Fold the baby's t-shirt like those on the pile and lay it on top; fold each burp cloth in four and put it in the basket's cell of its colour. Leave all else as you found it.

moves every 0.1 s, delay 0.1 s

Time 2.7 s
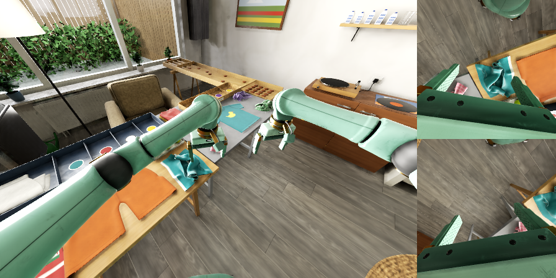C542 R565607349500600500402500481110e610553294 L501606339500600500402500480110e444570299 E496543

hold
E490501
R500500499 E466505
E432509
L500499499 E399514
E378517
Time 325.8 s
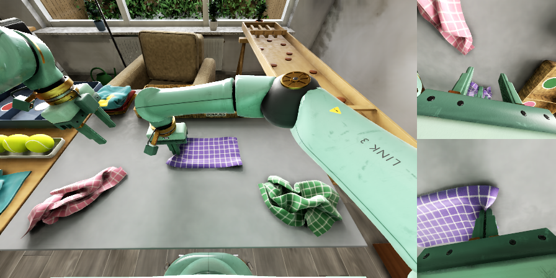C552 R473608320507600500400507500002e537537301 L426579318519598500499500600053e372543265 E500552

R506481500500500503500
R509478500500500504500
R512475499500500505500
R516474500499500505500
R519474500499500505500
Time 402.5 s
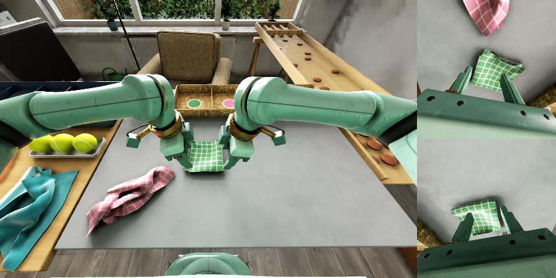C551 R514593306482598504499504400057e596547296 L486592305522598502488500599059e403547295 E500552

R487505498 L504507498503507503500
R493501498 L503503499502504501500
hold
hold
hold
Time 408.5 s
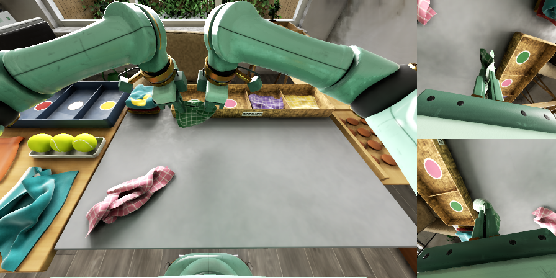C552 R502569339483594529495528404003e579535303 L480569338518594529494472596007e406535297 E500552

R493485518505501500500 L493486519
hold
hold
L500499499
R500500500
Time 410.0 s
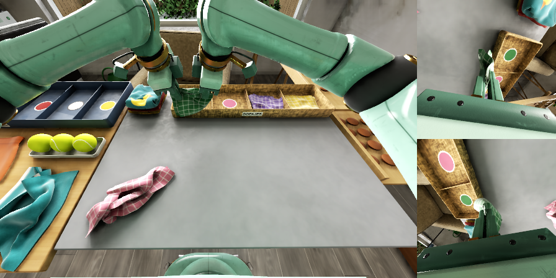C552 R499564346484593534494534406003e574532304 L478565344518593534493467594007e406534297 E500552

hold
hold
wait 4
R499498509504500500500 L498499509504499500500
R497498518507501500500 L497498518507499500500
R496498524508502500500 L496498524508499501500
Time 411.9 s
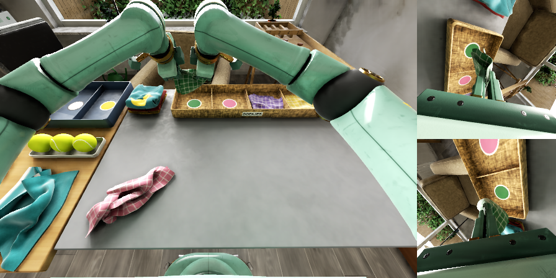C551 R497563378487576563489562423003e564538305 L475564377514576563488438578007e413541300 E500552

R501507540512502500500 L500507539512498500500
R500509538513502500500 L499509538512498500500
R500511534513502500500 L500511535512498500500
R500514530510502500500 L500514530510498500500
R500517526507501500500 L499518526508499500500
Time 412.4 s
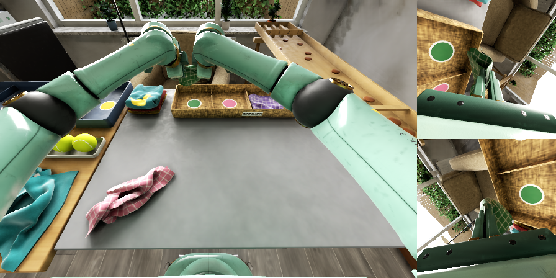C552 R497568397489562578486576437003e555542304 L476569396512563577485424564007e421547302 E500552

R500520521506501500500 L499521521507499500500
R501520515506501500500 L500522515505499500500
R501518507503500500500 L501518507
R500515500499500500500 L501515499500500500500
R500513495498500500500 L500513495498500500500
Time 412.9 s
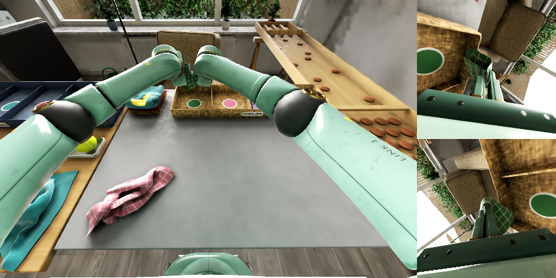C552 R497578406490557582486581443003e546546303 L476579404511557582485420558007e427552303 E500552

R500511492497500500500 L499511493497501500500
R501511488495499500500 L500511487495501500500
R500511483493498500500 L500510482493501500500
R500510479491498500500 L500510478492501500500
R501510478491499500500 L500510477491502500500
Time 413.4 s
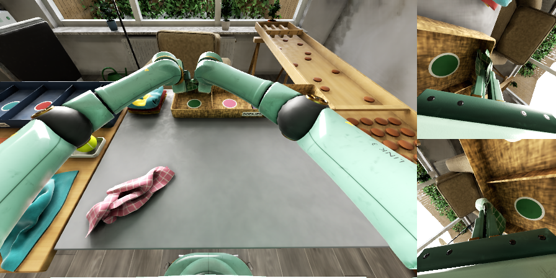C552 R497585400489563576487575436003e550550303 L475585398512564576485425565007e424555302 E500552

R501511481491499500500 L500511481490502500500
R500511485491498500500e504499501 L499511486490502500500
R501511489490498500500 L500511489491501500500
R501510490490498500500 L500511489491501500500
R501511489491499500500 L500511489491502500500
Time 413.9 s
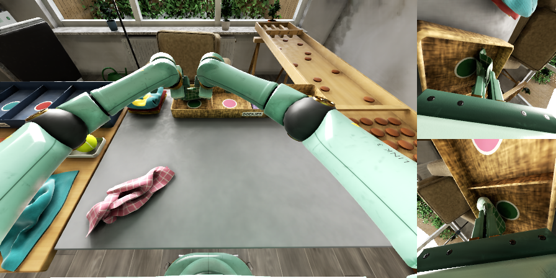C552 R497591392486575564489563423003e554551303 L475591390514575565487437576007e421556301 E500552

R501511489491499500500 L500511489491502500500
R500511489492498500500 L500511489492501500500
R500510489493499499500 L500510489493501500500
R500510488494499499500 L500510489494501500500
R500510488494499500500 L500510488494501500500
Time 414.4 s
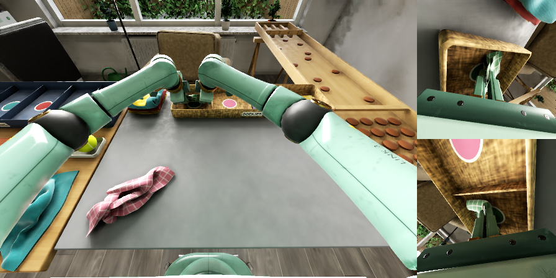C552 R497597387485584553490552415003e553552303 L475597385516584553490448585007e422556301 E500552

R501511488494499500500 L500510488494501500500
R500510489495499500500 L500509489494501500500
R500506492497499500500 L500506493
L500502496
hold
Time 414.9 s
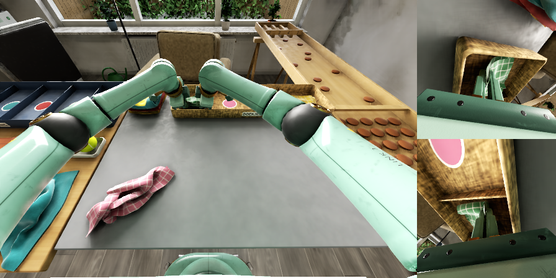C552 R497602382484587546492545411003e554554303 L476602380517588545491456589007e422558300 E500552

hold
hold
R500502499 L500501499
R500503498500500500514 L500503499500500500506
R500502500500500500508 L499502500
R501498502500500500514 L499498502500500500511
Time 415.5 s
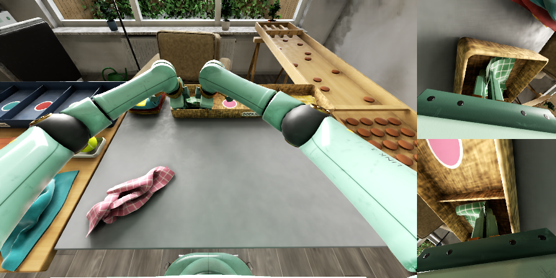C552 R497602382484588546492545411006e554555303 L475602380517588545491456589013e421558300 E500552

R500496503 L500496503
R501496502 L500495503
R500495496 L500494497
R500492490 L500492490
R500487487 L500488487
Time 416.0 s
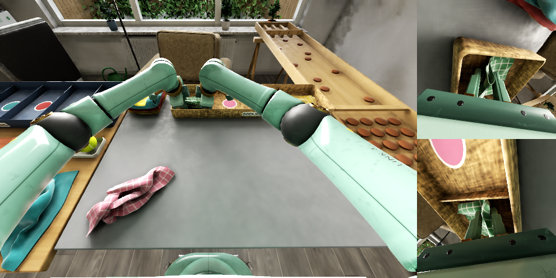C552 R497601382484588545492545411020e554554303 L475601381517588545491456589024e422558300 E500552

R500482487 L500483487
R501477487 L500477487e489487500
R501472486 L500472486
R503469482 L498468482
R505470480 L496469480
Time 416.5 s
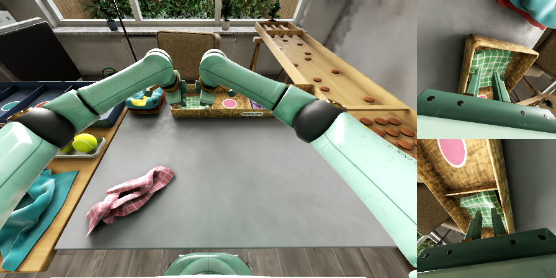C552 R497591376484587546492545411020e561552303 L475592374516588546491455589024e415553300 E500552

R504480486e512488502 L496479486
hold
R500499499 L500499499
hold
R500498497500500500505 L499498498500500500504
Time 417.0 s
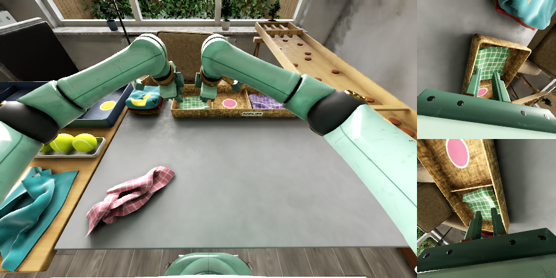C552 R498583370484588546492545411020e566548304 L474583369516588545491456589024e411549299 E500552

R498496491498500499500 L494495492498501501500
R496494483496500499500 L487492485496501501500
R493492473493499498500 L479488477494501501500
R492491465491499498503 L475487470493501501500
R490491462491498497500 L473487467492501501500
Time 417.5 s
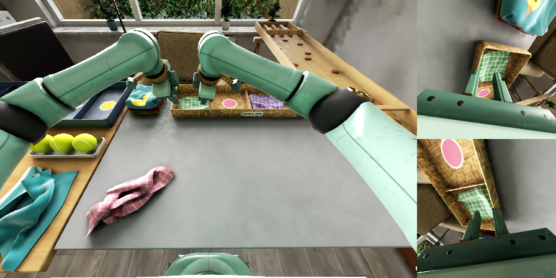C552 R497581364485590541493540409025e566546304 L469580363516590541492460591028e406547297 E500552

R489492462491498497500 L472488465491501502505
R488495462491499497500 L473490464491501502500
R488497461490500497504 L474493462491502502500
R487499461491500497500 L474496461490503502500
R487500461492501497500 L475498460490504502500
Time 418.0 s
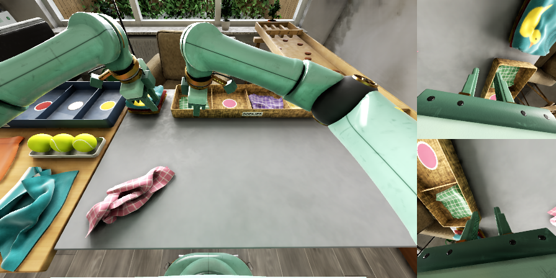C552 R491578344489596526496526403032e564540305 L455575346514595528495473596033e392541288 E500552

R487502462493501497500 L477500459490505503500
R486503462493501497500 L477501458490506503504
R486503462493501497500 L478500458490506503500
R486504462494501497503 L478499458490506503500
R485505464494501498500 L480499458490506503500
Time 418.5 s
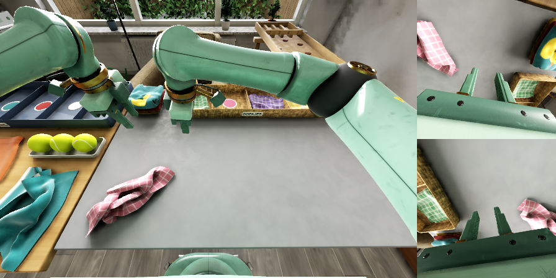C552 R484580325494599514496514401032e558535305 L442574325511599511505488599037e380537277 E500552

R484507464493501498500 L481500457490506503500
R484508465493502497500 L481500456491505503500
R485509466494502497500e480502497 L482500458491505503500
R488508473495501498500 L486500465492504502500
R492506481496500499505 L491500475494503501500
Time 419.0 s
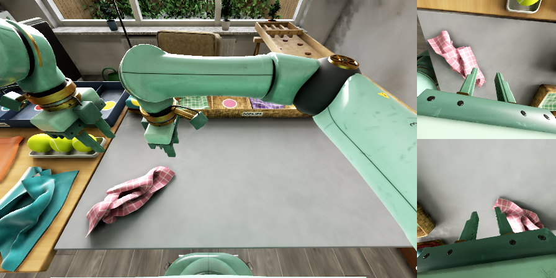C551 R476584307499600503493503400035e549533304 L432574304507600495514504599037e372535265 E500552

R496503491 L496500487497502501500
R498501497500500500497 L499500495
hold
hold
hold
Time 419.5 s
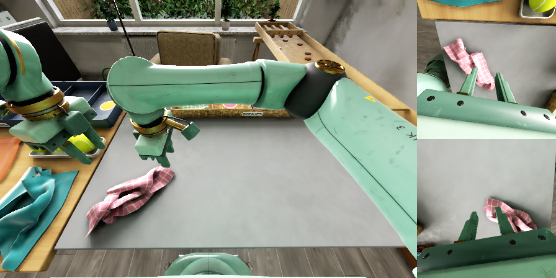C551 R473586302500600500493500400037e545534303 L430574297505599490517509598037e370534261 E500552

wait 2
R502499500 L501499500 B499501500
R503499501 L502499501 B499502500
R503499502 L503500502 B498503500
R504500503 L504500503 B497504500
R505500503 L505500503 B496505500
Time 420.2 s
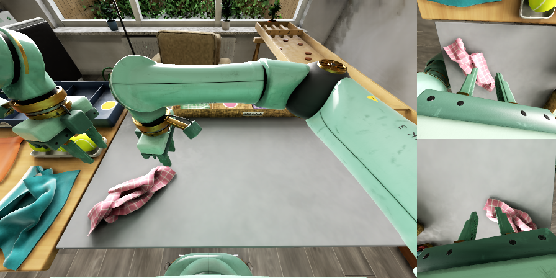C552 R475586303500600500493500400037e546534304 L430574298505599490517509598037e371534262 E500552

R506499503 L506499504 B496506500
R506499504 L507499505 B495506500
R507500506 L507499505 B494507500
R509500506 L508499505 B493508500
R509499506 L509500506 B493509500
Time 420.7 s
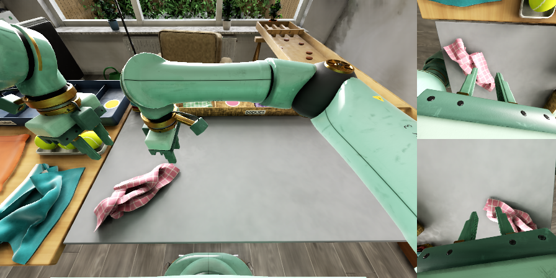C551 R478586306500600500493500400037e550534304 L434574301505599490517509598037e373534266 E500552

R510499507 L510500508 B492510500
R511499508 L511500508 B492511501
R511500508 L512499508 B491511501
R511500509 L512499509 B491511500
R513500509 L512499509 B491512500
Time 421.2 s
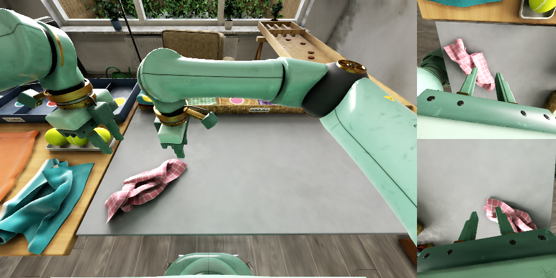C552 R483586310500600500493500400037e555535305 L439574305505599490517509598037e377534273 E500552

R514499510 L513499509 B490513500
R513499510 L513500510 B489513500
R513499509 L513499510 B489513500
R514499510 L514499510 B490514500
R514500511 L514500510 B490514500
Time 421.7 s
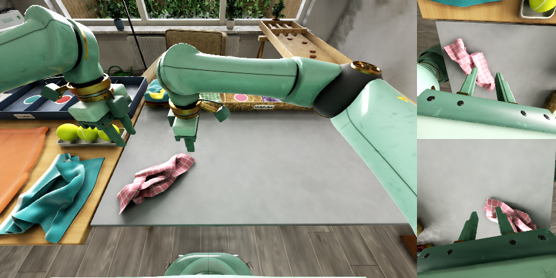C551 R490586315500600500493500400037e561536306 L446574310505599490517509598037e383533280 E500552

R514500511 L514500511 B489514501
R514499510 L514499510 B488514501
R514499510 L515499510 B489514500
R514499510e511505499 L514500510 B489514500
R514500511 L514500511 B489514500
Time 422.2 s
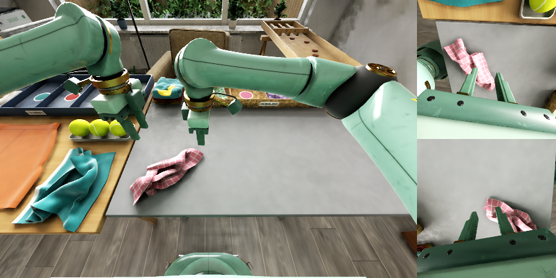C551 R498585321500600500493500400037e568536305 L454574316505599490517509598037e390533287 E500552

R514500510 L513499510 B489513500
R513499509 L513499509 B490513500
R513499510 L513500509 B490513500
R512500509 L513500510 B490512501
R512500508 L512499509 B491512501
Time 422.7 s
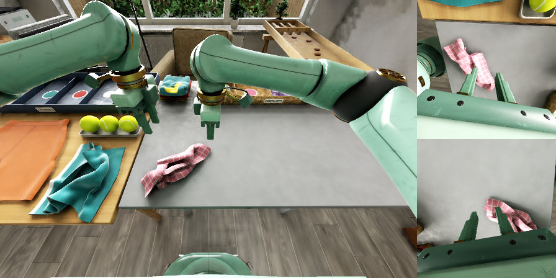C552 R504586326500600500493500400037e573538305 L460575321505599490517509598037e397533292 E500552

R512499508 L512498508 B491512500
R511499509 L511499508 B491511500
R510499507 L510500507 B492510500
R510499506 L510499506 B493509500
R509500506 L508500507 B493508500
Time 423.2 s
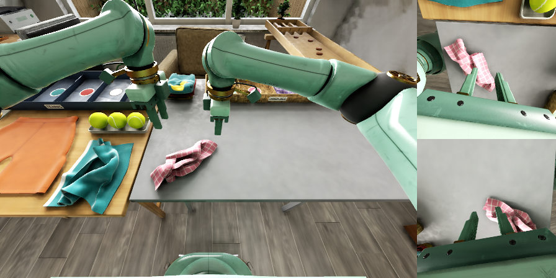C551 R510585331500600500493500400037e577539304 L466574326505599490517509598037e403533296 E500552

R508500506 L507499506 B494508500
R507499505 L507499504 B495507500
R506500505 L506499504 B495506500
R505500503 L506500504 B496505500
R504499502 L505499503 B497505500
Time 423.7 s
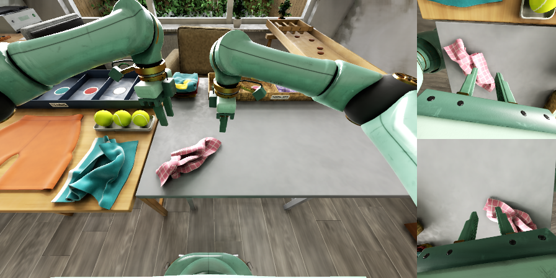C552 R514586334500600500493500400037e579539303 L470574329505599490517509598037e407532298 E500552

R503499502 L503499502 B497503501
L502500501 B498502500
R502499500
hold
hold
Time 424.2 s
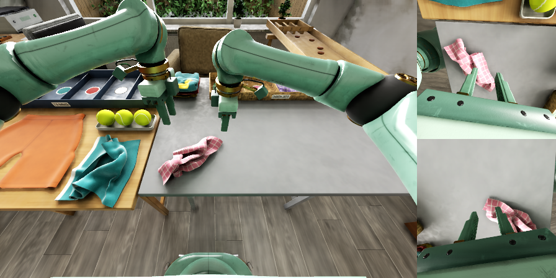C551 R515586334500600500493500400037e580539303 L471575330505599490518509598037e408532298 E500552

hold
R499499500500496500500 L499499493501497500500
R498499501500492500500 L499500487501495501500
R496499502500488500500 L498502480501492501500
R495498502500485500500 L497503476501490502500
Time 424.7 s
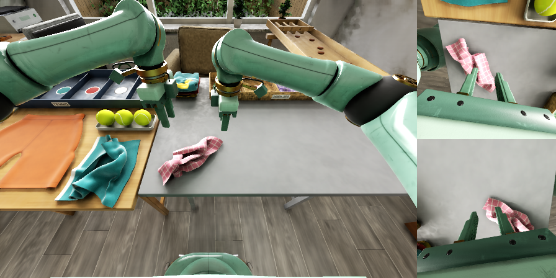C552 R515586335500600500501500400037e579540303 L471575326505599491513508599037e407532298 E500552

R494498502500483500500 L497504475501489502500
R494498503500483500500 L497505475502488501500
R495499503500483500500 L498506475502488501500
R494499503500483500500 L498507476501489502500
R495498503501483500500 L498507477501489502500
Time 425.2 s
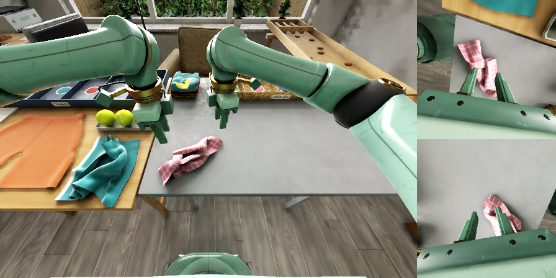C551 R512585337500600500531500405037e576542304 L470578314504600496492504600037e400530294 E500552

R495499503501483500500 L499508477501489501500
R495499503500483500500 L499509478501489501500
R494499503500483500500 L499511478500489501500
R495498503500483500500 L499512479500488501500
R495498503500483500500 L499514480501488501503
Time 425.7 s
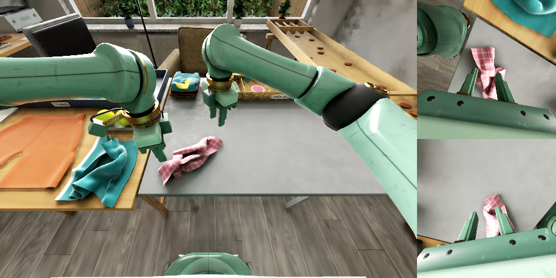C552 R509585339500600500559500419037e571544304 L469583302502600498471502596037e397529292 E500552

R495498503500483500500 L500515480501489501500
R495498503501484500500 L500516481500489501495
R496498502501487500500 L500513485500491500500
R498499501500491500500 L500509489501494500500
L500505494
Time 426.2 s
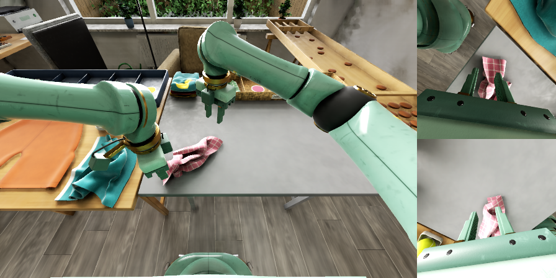C551 R506584340500600500578500438037e568546304 L469591293501600500454500589035e397531292 E500552

R499499500 L500501498500499500500
Re499505499
L500499500
R500500499
hold
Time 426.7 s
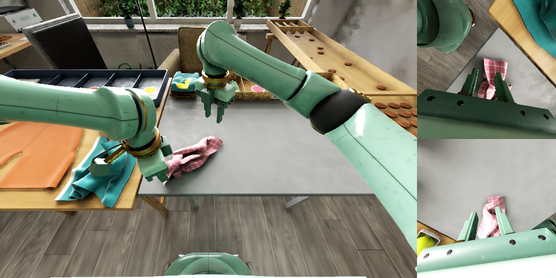C552 R506584340500600500580500439037e566547304 L469591292501600500452500588035e397531292 E500552

hold
hold
R501500499
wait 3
L500504499500499500500
L500509499500498500500
L500514499500496500500e501514501
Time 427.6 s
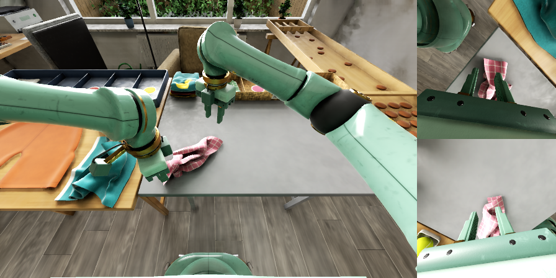C551 R506584340500600500580500439037e567547304 L469592292501600500452500588035e397532292 E500552

L500517500500495500500
L500519499500495500500
L500519499500495500503
L500519499500495500500
L500518500500495500496
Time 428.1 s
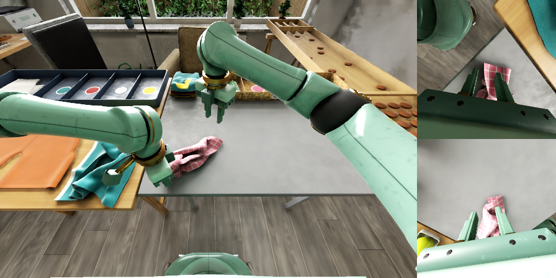C551 R506584340500600500580500439037e567547304 L469601292501600500445500583038e397539292 E500552

L500515499500496500500
L500510499501497500500
L500505499
hold
hold
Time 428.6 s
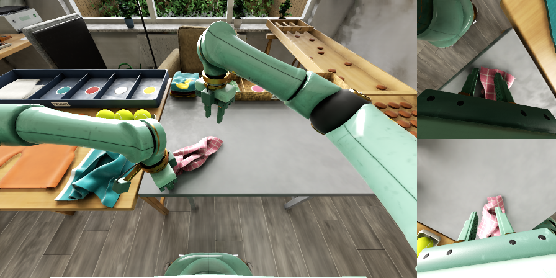C551 R506584340500600500580500439037e567547304 L469608292500600500440500580034e397543292 E500552

hold
hold
L499500500499500500495
L499500501499500500491
L499500502500500500500
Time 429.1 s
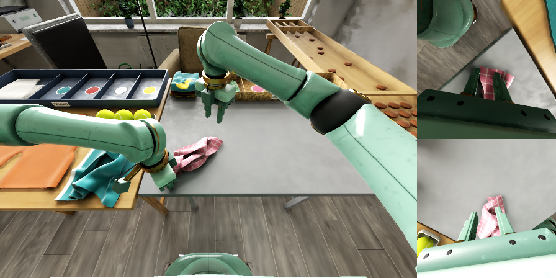C551 R506584340500600500580500439037e567547304 L469608292500600500440500580025e397543292 E500552

L499500501500500500494
L498500502
L498500501500500500497
L499500501
L499500501501500501495
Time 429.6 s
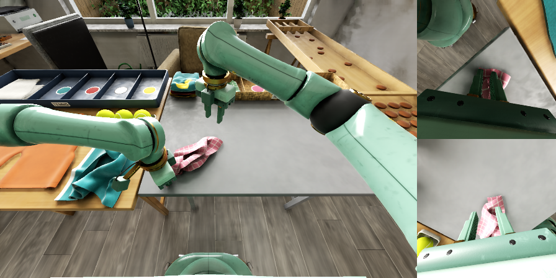C551 R506584340500600500580500439037e567547304 L468608293501600500440500580016e397543292 E500552

L499500502
L499500501500500500497
L499500501500500500500
L499500501500500500497
L499500502
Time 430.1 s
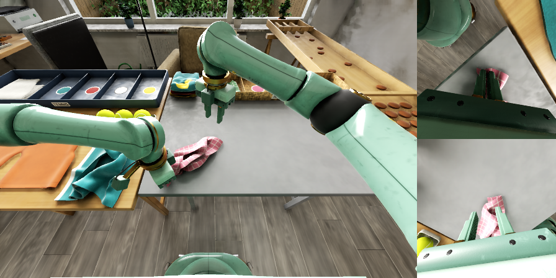C551 R506584340500600500580500439037e567547304 L468608294500600501440499580002e396543292 E500552

L499500502
L498500501501500500500
L498500501
hold
hold
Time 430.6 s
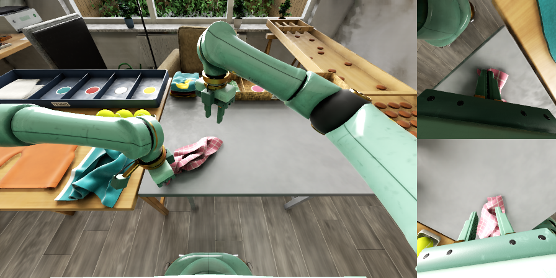C551 R506584340500600500580500439037e567547304 L467608295500600502440499580002e396543291 E500552

hold
L500493499
L500487498499500500500
L500483497
L499483497499500499500
L497482496499499499500
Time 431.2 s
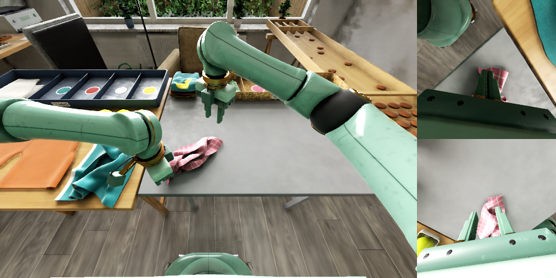C551 R506584340500600500580500439037e567547304 L467603295500600501440499580002e395540291 E500552

L496481494499497500500
L495480493500497500500
L494480493500497500500
L492480491500497500500
L492480491500496501500
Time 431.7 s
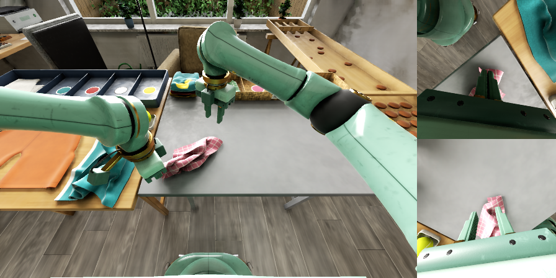C551 R506584340500600500580500439037e567547304 L465594292501600500436500577002e392533289 E500552

L494487493
L498495497
L500500499499500500500
hold
hold
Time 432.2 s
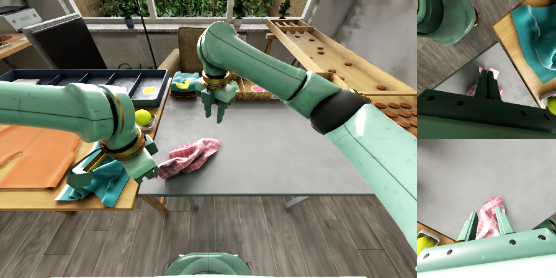C552 R506584340500600500580500439037e567547304 L462588290500600500434500575002e390528287 E500552

hold
R497499499500496500500 L500498499
R493500498500492500500 L499497498
R489500497500488500500 L498495498
R486499497501486500500 L498494497
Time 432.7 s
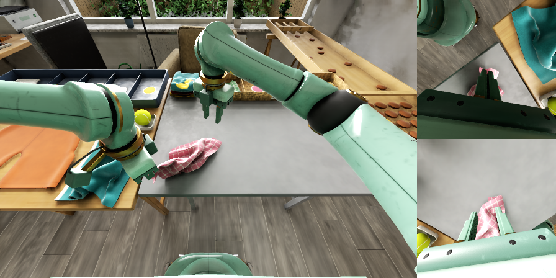C552 R504584340500600500584500446037e565547304 L462588289500600500434500575002e390528286 E500552

R484499496501485500500 L499494497
R484499495500485500500 L499494496
R485500494500485500500 L498494497
R485499494500485500500 L498494497
R484499493500485500500 L498494497
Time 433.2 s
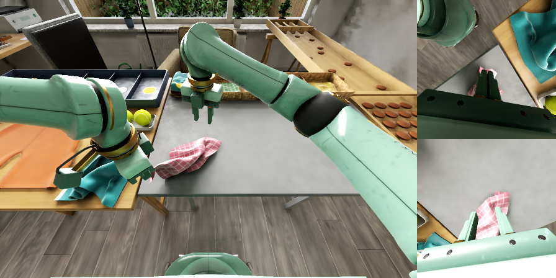C551 R496584338500600500595500470037e558549304 L461585288500600500434500575002e389526285 E500552

R484499493500485501500 L498494496
R484500493500485501500 L498494496
R484500492500485500500 L499494497
R483500490501485500500 L499493497
R483501490501485500500 L498493497
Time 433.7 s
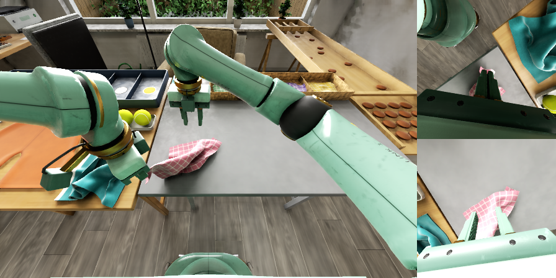C552 R487584334500600500600500497037e551550303 L460582286500600500434500575002e388524284 E500552

R483502488500485500500 L498494496
R483503487500485500500e488500498 L498494497
R483503487500485500500e489500497 L498494497
R484502487500485500500e488502496 L498494497
R486502489500488500500e490502497 L499495497
